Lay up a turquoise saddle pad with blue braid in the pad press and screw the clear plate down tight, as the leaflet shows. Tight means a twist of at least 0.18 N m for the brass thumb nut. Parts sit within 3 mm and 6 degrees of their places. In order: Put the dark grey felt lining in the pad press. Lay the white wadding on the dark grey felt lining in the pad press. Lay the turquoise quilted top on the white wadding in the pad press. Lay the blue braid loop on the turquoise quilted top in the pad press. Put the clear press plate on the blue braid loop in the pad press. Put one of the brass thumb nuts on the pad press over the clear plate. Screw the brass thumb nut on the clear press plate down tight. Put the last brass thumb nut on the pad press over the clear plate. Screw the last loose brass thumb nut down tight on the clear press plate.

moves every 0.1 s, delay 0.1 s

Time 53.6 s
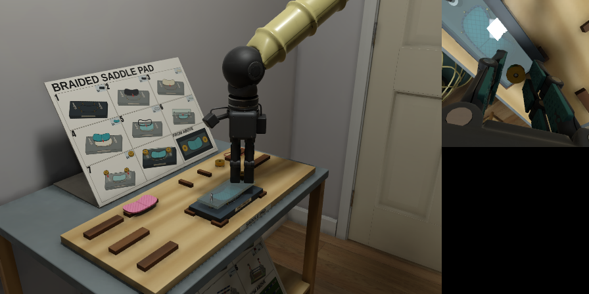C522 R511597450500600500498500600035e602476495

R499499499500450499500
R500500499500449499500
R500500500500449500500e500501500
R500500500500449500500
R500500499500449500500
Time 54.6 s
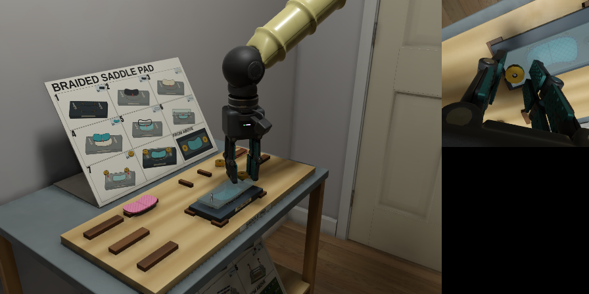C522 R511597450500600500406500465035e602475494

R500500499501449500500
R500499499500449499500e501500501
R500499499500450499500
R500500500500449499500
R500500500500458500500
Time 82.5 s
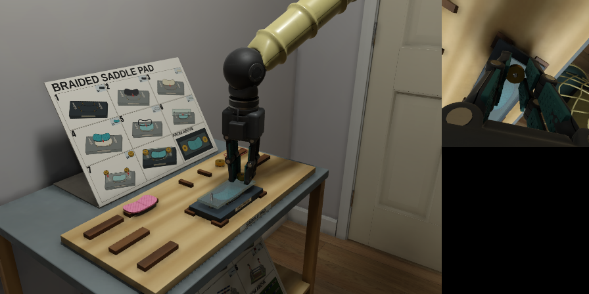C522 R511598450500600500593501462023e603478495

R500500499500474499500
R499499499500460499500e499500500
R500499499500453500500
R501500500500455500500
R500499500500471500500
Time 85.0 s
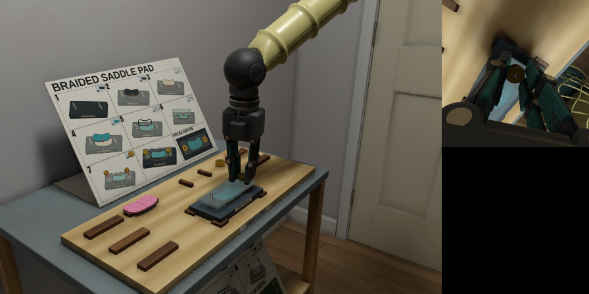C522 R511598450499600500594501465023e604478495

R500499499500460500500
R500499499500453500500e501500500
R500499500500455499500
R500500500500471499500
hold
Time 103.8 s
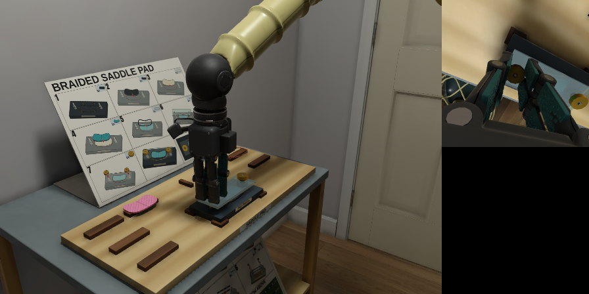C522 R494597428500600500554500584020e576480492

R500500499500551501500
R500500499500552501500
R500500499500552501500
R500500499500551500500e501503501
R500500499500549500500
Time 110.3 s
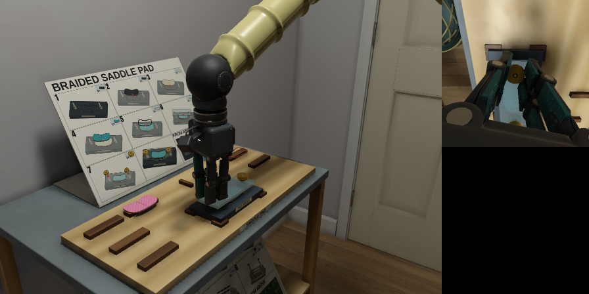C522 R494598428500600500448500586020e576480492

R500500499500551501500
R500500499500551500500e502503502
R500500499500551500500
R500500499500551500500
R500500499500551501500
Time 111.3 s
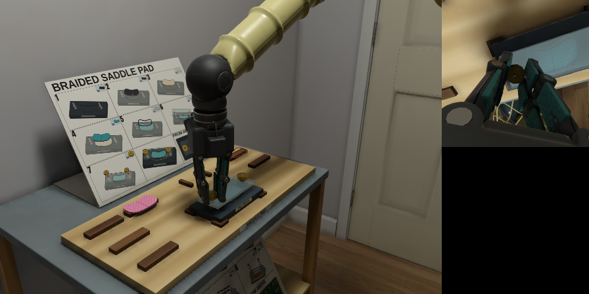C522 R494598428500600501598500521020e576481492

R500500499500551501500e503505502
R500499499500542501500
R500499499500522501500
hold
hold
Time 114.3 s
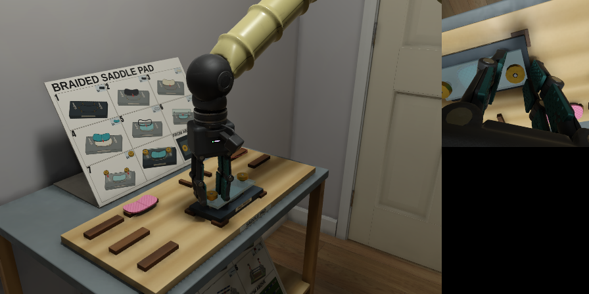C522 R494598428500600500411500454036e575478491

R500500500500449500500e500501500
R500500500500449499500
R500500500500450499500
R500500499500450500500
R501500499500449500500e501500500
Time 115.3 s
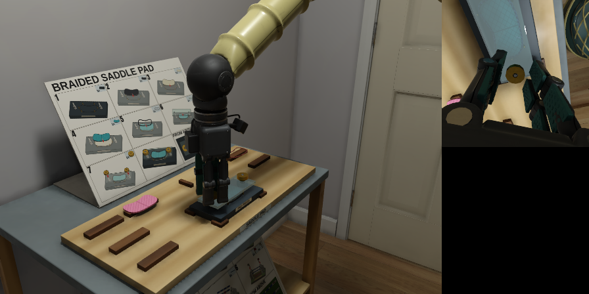C522 R494598428500600500533500405036e575477491

R500500500500503500464
R500500500500510500500
R500500499500526500500
R500500499500542500500e500503501
R500500499500550500500
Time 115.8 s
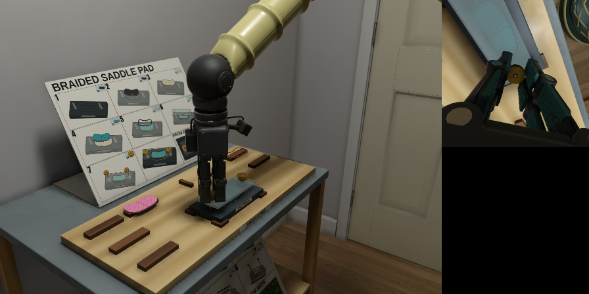C522 R494598428500600500506500400021e575477491

R500500500500551500500
R500500500500551500500
R500500500500551500500e502503501
R500500500500551501500
R500500500500550501500
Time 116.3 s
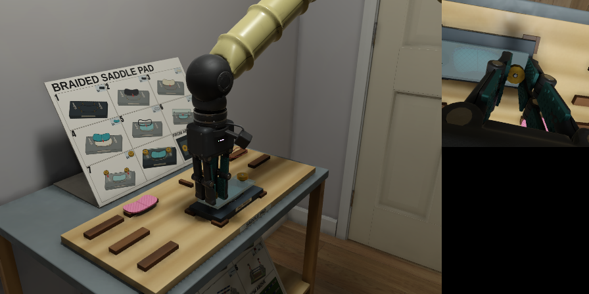C522 R494598428500600500422500437021e575478491

R500500500500551500500
R500500500500551500500e502504502
R500500500500551500500
R500500500500552501500
R500500500500551501500
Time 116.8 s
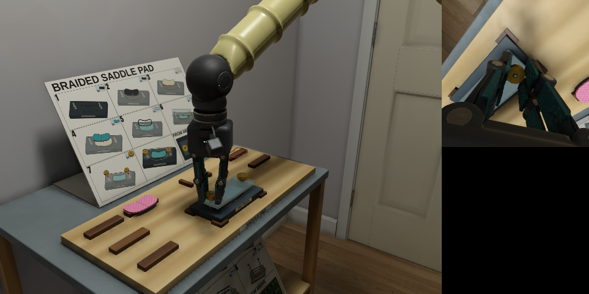C522 R494598428500600500401500517021e575479492

R500500500500551500500e501503501
R500500500500551500500
R500500500500551500500
R500500500500551500500
R500500499500551500500e501503501
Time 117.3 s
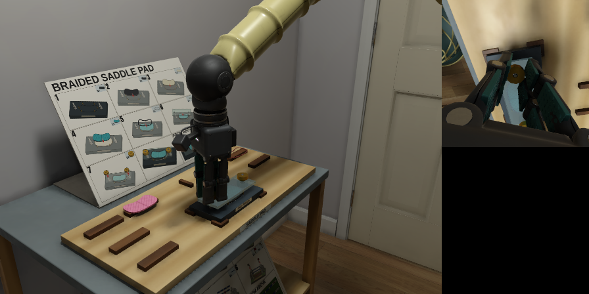C522 R494598428500600500465500594021e576480492

R500500499500552501500
R500500499500552501500
R500500499500551500500e501502501
R500500499500551500500
R500500499500551500500
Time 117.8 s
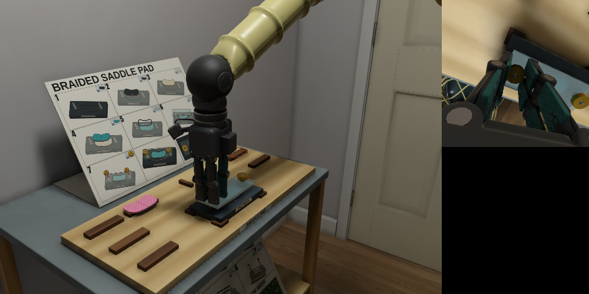C522 R494598428500600500548500588021e576481492

R500500499500551500500e502504502
R500500499500551501500
R500500499500551501500
R500500499500551501500
R500500499500551500500
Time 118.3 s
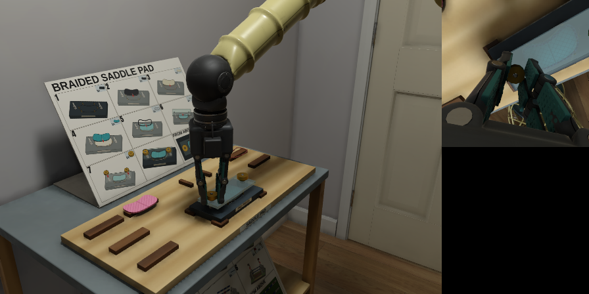C522 R494598428500600500600500502020e576482493

R500500499500541500500e501504501
R500500499500522500500
hold
hold
R500499499500496500515
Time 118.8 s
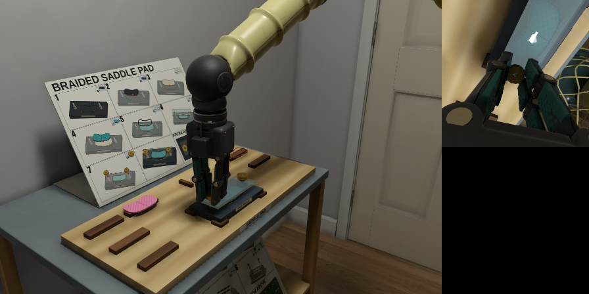C522 R494598428500600500590500456020e577483493

R500499499500490500500
R500499499500474500500
R500499500500457500500
R500500500500450500500
R500500500500448500500e499500499
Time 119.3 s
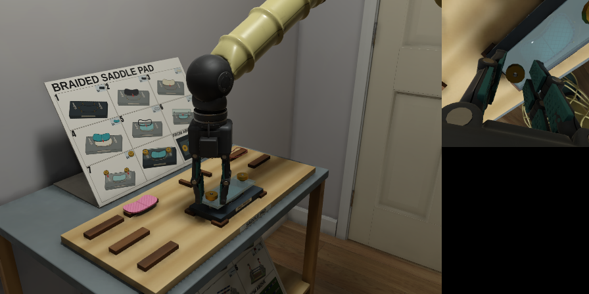C522 R494598428500600500600500501036e577482493

R500500500500448500500
R500500500500448500500
R500499499500448500500
R500499499500448499500e499500500
R500500499501448499500
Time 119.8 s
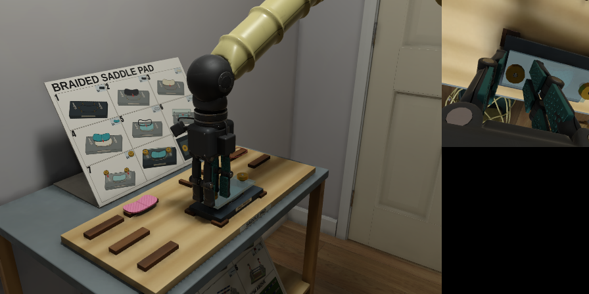C522 R494598428500600500556500583036e576481492

R500500500500448500500
R500500500500448500500
R500500499500448500500e500499500
R500500499500448500500
R500500500500448500500
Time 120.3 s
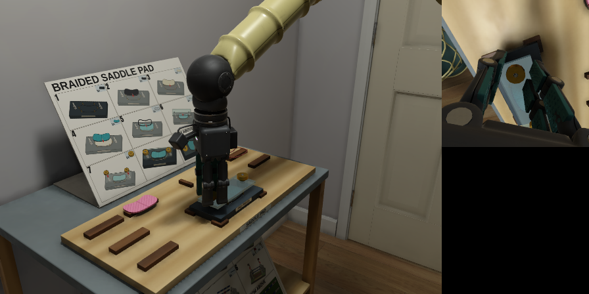C522 R494598428500600500463500593036e576480492

R500499500500448500500e500498499
R500499499501448499500
R500499499501448499500e499500500
R499499499500448500500
R500500500500448500500
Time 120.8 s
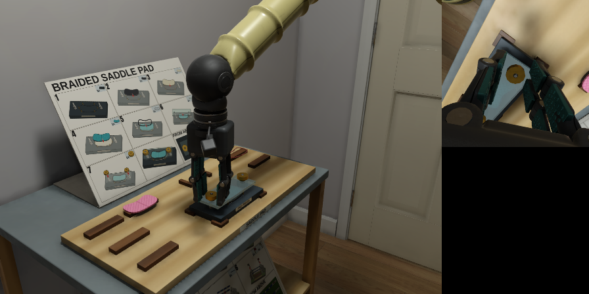C522 R494598428500600501405500532036e575479491

R500500500500449499500
R500500499500448499500
R500500499500448500500e500500500
R500500500500448500500
R500500500500451500500
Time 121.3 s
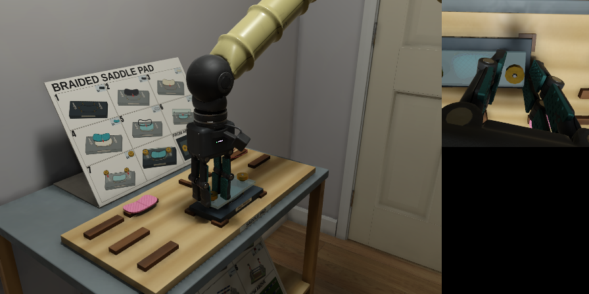C522 R494598428500600500426500433036e575478491

R500499500500469500500
hold
hold
R500500499501500500500
hold
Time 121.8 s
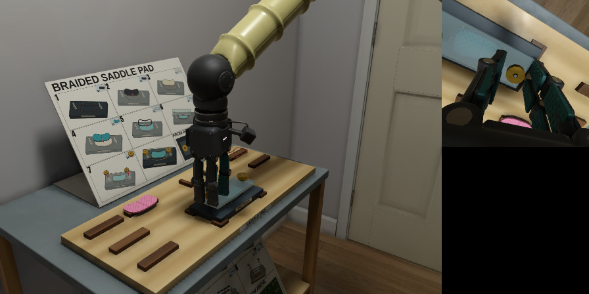C522 R494598428499600500456500410036e575477491

hold
R500500500500500500464
hold
hold
hold
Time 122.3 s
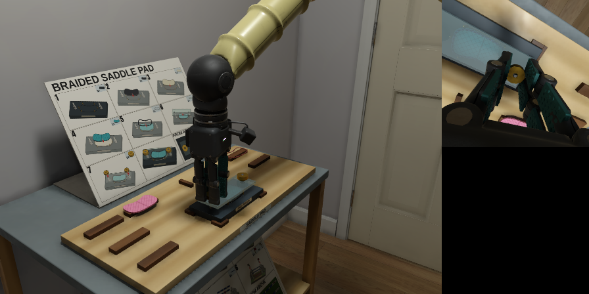C522 R494598428500600500456500410021e574477491

R500500500500504500500
R500500500500522500500e503504502
R500500499500541500500
R500500499500550500500
R500500499500552500500
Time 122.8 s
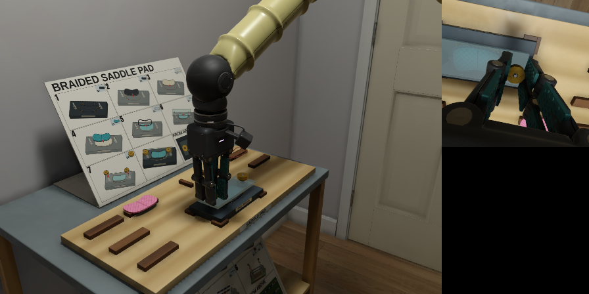C522 R494598428500600501424500435021e575478491

R500500499500553501500
R500500499500552501500e503504502
R500500500500552501500
R500500499500553501500
R500500499500553501500
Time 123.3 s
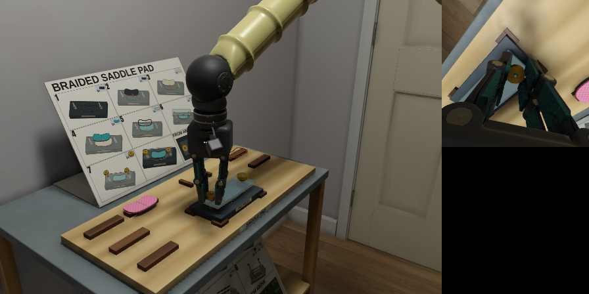C522 R494598428500600500404500526021e575479491

R500500499500553501500e503504502
R500500499500552501500
R500500499500552501500
R500500499500553501500
R500500499500553501500
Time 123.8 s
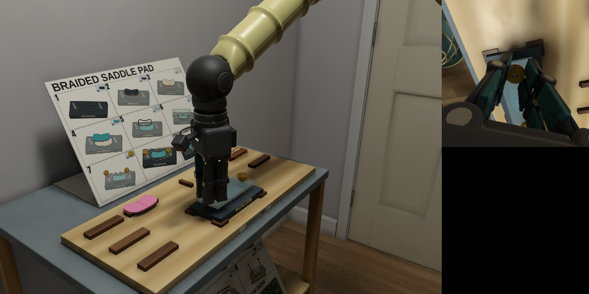C522 R494598428500600500468500595021e575480492

R500500499500552501500e503503502
R500500499500552500500
R500500499500552500500
R500500499500553501500e503504502
R500500499500553501500
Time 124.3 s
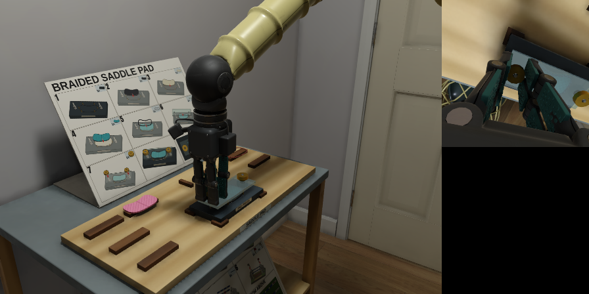C522 R494598428500600500552500585021e576480492

R500500499500553501500
R500500499500553501500
R500499499499550500500
R500499499499532500500e502504501
R500499499500513500500
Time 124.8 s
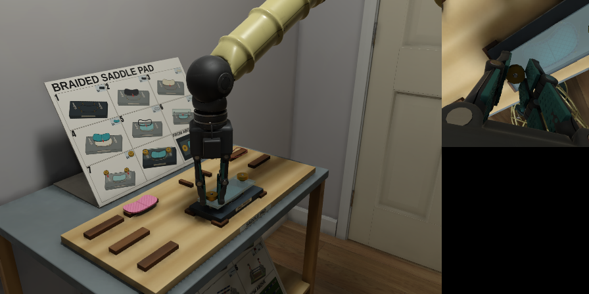C522 R494598428500600500600500501023e576482492

hold
hold
R500499499500497500515
R500499499500490500513
R500499499500474500500
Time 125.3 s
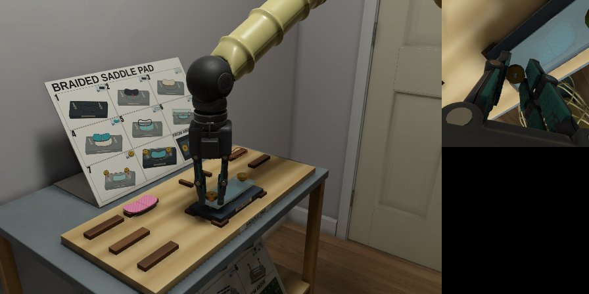C522 R494598428500600500600500499032e577482493

R500499500500460500500
R500499500500452500500e501499500
R500500500500455499500
R500500500500471499500
R500500499500490500500
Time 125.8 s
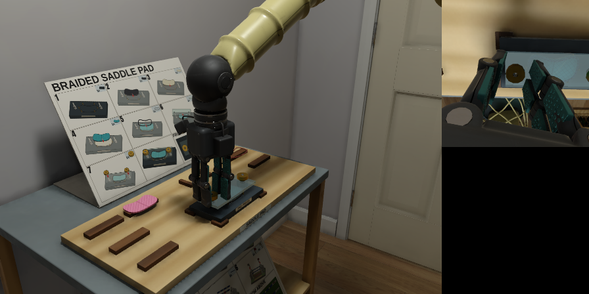C522 R494598428500600500576500565035e576481492

hold
hold
R500499500500500500465
hold
hold
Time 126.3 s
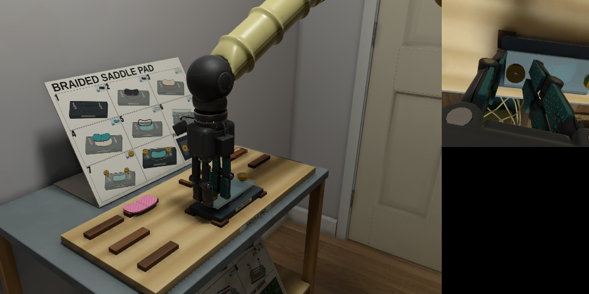C522 R494598428500600500573500568029e576481492

hold
R500500499500503500500
R500500499500521500500
R500500499500540500500e501503501
R500500499500549500500
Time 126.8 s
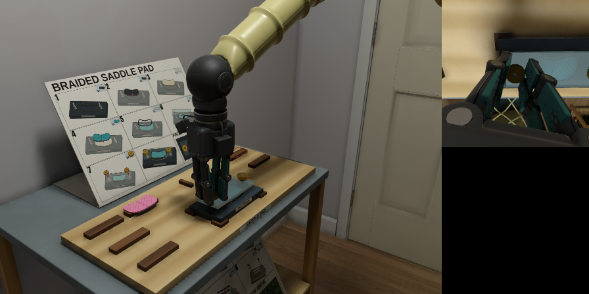C522 R494598428500600500582500558022e576481492

R500500499500548500500
R500500499500531500500
hold
hold
hold
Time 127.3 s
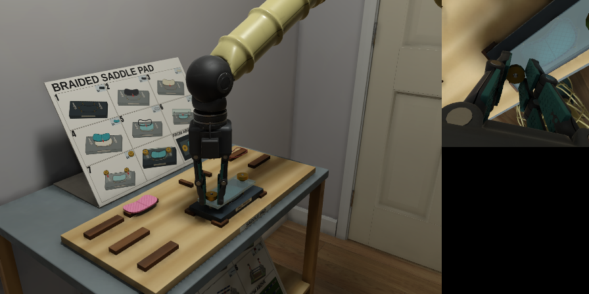C522 R494598428500600500600500499023e576482492

R500499499500497500515
R500499499500491500513
R500499499500475500500e500501500
R500499499500459500500
R500500500500452500500
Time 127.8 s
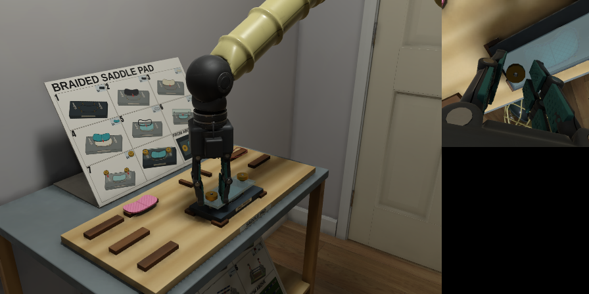C522 R494598428500600500597500524035e576482492

R500500500500455500500
R500500499500472500500
R500499499500489500500
hold
hold
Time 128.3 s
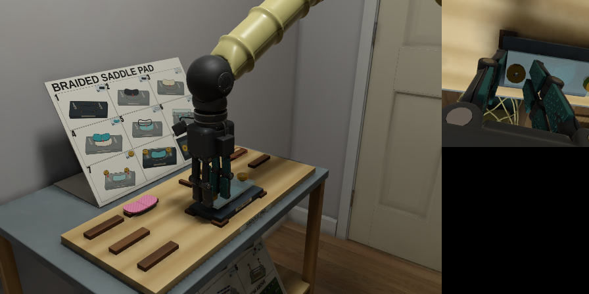C522 R494598428500600500571500570035e576481492

R500500500500501500464
hold
hold
R500500499
R500500499500502500500e501503501
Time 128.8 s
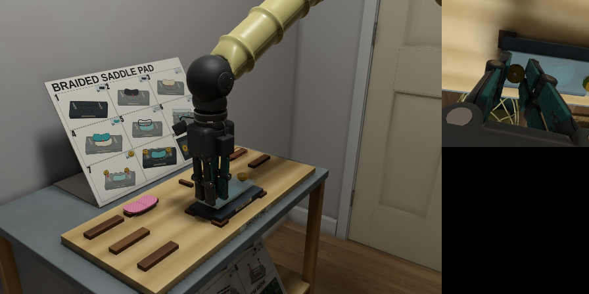C522 R494598428500600500572500570022e576481492

R500500499500516500500e501504501
R500500499500531500500
R500500499500539500500
R500499499500537500500
R500499499500524500500
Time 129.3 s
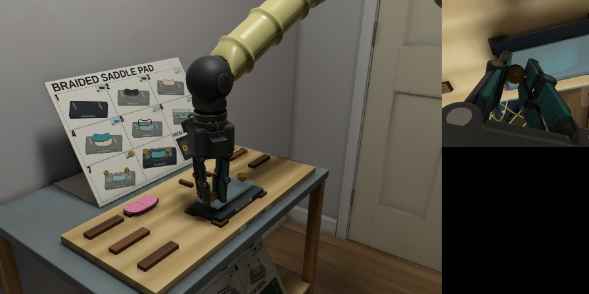C522 R494598428500600500592500538021e576482492

hold
hold
hold
R500499499500501500540
R500499499500501500540
R500499499500501500540
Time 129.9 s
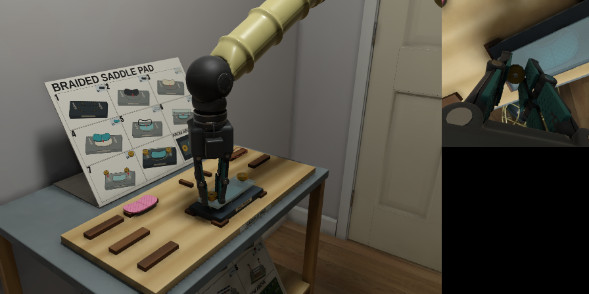C522 R494598428500600500598500519021e576482492

R500499499500501500537
hold
hold
R500493500
R500481500
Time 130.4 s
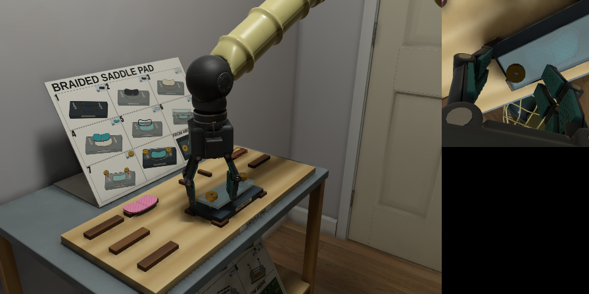C522 R494598428500600500598500518070e576482492

R501470499502497502500e516490502
R503465498504493505500
R504466497506490507500
R504471497507488508500
R504478497508487508500
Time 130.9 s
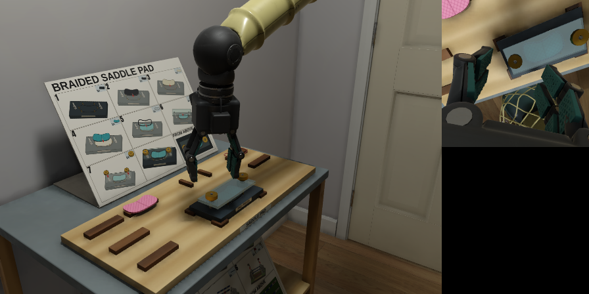C522 R495583428493600505596505527070e584476493

R504481497508487509500
R504483498507488508500
R504485498506489507500
R503488498505491506500
R502490498504493505500
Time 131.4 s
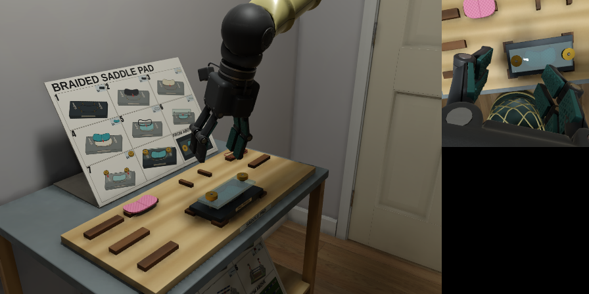C522 R497573427476596514586514549070e593473493

R501494498503495503500
R501497499
hold
hold
hold
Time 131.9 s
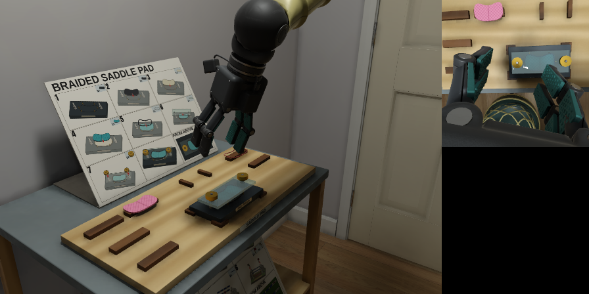C522 R498570426470594516581516556070e597473493

hold
hold
hold
hold
hold
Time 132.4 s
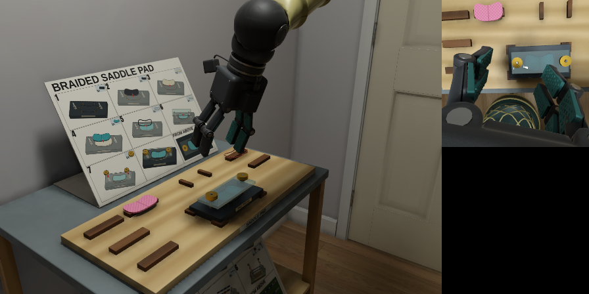C522 R498570426470594516581516556070e597473493

hold
hold
hold
hold
hold
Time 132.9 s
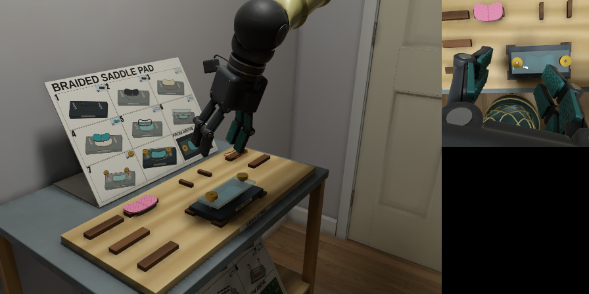C522 R498570426470594516581516556070e597473493

done
